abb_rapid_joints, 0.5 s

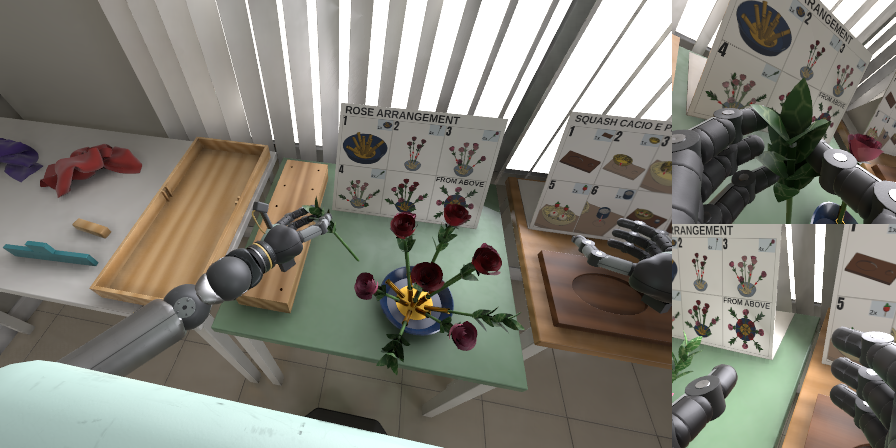R joints -19 39 34 116 -52 -6 141, 539 -409 254, 85 36 -38, 38 -93 -2, 66, tips 0 -43 145, 23 41 146, 0 41 146, -23 41 146. L joints -10 42 -26 121 1 -14 157, 539 131 186, 84 -49 -22, -30 -77 57, 27, tips 0 23 144, 23 -18 146, 0 -22 147, -23 -9 147. Torso joints 781. Base. Camera 125 13 740, 59 11 -80, 18 -98 0
T_ROB_R: MoveAbsJ [-19.5,39.3,34.1,115.6,-52.3,-5.9,141.0], vmax, fine, tool0;
T_ROB_R: g_MoveTo 65.8;
T_ROB_R: Set_thumb [0.0,-42.6,144.6];
T_ROB_R: Set_index [23.0,41.0,146.3];
T_ROB_R: Set_middle [0.0,40.9,146.5];
T_ROB_R: Set_ring [-23.0,40.6,146.3];
T_ROB_L: MoveAbsJ [-10.2,41.6,-26.1,120.6,0.6,-14.4,157.1], vmax, fine, tool0;
T_ROB_L: g_MoveTo 27.3;
T_ROB_L: Set_thumb [0.0,23.3,144.1];
T_ROB_L: Set_index [23.0,-17.6,146.1];
T_ROB_L: Set_middle [0.0,-21.7,146.8];
T_ROB_L: Set_ring [-23.0,-8.8,146.5];
Set_torso [781.3];
Set_base [0.0,0.0,0.0];

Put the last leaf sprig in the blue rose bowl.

T_ROB_R: g_MoveTo 66.5;
T_ROB_R: Set_thumb [0.0,-42.3,144.6];
T_ROB_R: Set_index [23.0,41.8,146.2];
T_ROB_R: Set_middle [0.0,41.5,146.4];
T_ROB_R: Set_ring [-23.0,40.4,146.3];
T_ROB_L: MoveAbsJ [-9.5,37.0,-28.8,113.2,-2.6,-2.4,162.1], vmax, fine, tool0;
T_ROB_L: g_MoveTo 12.8;
T_ROB_L: Set_thumb [0.0,19.8,143.5];
T_ROB_L: Set_index [23.0,-16.3,145.4];
T_ROB_L: Set_middle [0.0,-18.1,145.7];
T_ROB_L: Set_ring [-23.0,-6.6,145.6];
